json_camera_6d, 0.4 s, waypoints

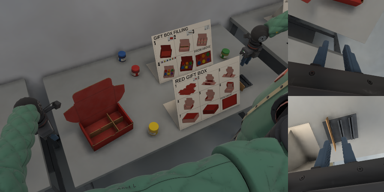R 597 -197 1327, -3 61 79, 90 -33 29, 24. L -381 160 940, 8 54 84, 57 66 -48, 32. Base. Camera 1076, 4 -61 -80
{"right": {"position": [0.597, -0.197, 1.327], "rotation": [-0.437, -0.721, 0.538, 0.899, -0.331, 0.287], "gripper": 0.024}, "left": {"position": [-0.381, 0.160, 0.940], "rotation": [0.817, -0.516, 0.258, 0.571, 0.664, -0.482], "gripper": 0.032}, "base": [0.000, 0.000, 0.000]}

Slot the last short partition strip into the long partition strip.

{"right": {"position": [0.579, -0.127, 1.392], "rotation": [-0.437, -0.722, 0.537, 0.899, -0.331, 0.287], "gripper": 0.024}, "left": {"position": [-0.381, 0.160, 0.940], "rotation": [0.817, -0.516, 0.257, 0.571, 0.664, -0.482], "gripper": 0.032}, "base": [0.000, 0.000, 0.000]}
